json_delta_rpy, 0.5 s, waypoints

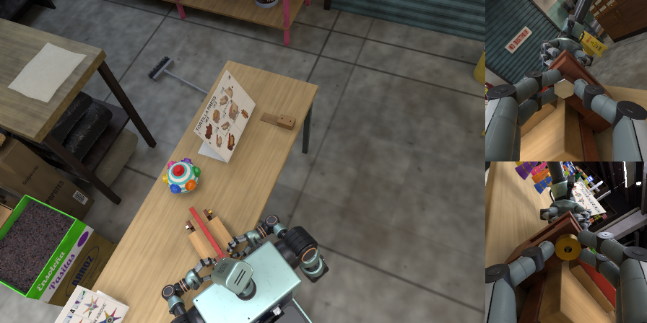R 316 -54 102, 5 100 0, 52 -3 85, 26, tips 0 -22 144, 12 21 146, -12 21 146. L 321 49 103, -4 -100 0, -67 3 -75, 14, tips 0 16 145, 12 -14 146, -12 -16 145. Base. Camera -167 4 1845, 43 -19 -88, -59 -80 -11

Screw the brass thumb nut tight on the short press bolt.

{"right": {"position": {"x": 2.4, "y": 0.2, "z": -0.4}, "rotation": {"roll": -2.8, "pitch": -47.3, "yaw": 1.2}, "grip": 0.16, "thumb": {"thumb_x": 0.0, "thumb_y": 4.3, "thumb_z": -0.3}, "index": {"index_x": 0.0, "index_y": -3.5, "index_z": -0.2}, "middle": {"middle_x": 0.0, "middle_y": -3.5, "middle_z": -0.4}}, "left": {"position": {"x": -0.5, "y": 1.6, "z": 1.8}, "rotation": {"roll": 2.7, "pitch": 47.1, "yaw": 1.3}, "grip": 0.00, "thumb": {"thumb_x": 0.0, "thumb_y": -23.9, "thumb_z": -11.6}, "index": {"index_x": 0.0, "index_y": 18.9, "index_z": -8.6}, "middle": {"middle_x": 0.0, "middle_y": 21.4, "middle_z": -9.7}}, "base": {"forward": 0.0, "left": -0.2, "turn_left": 0.0}}
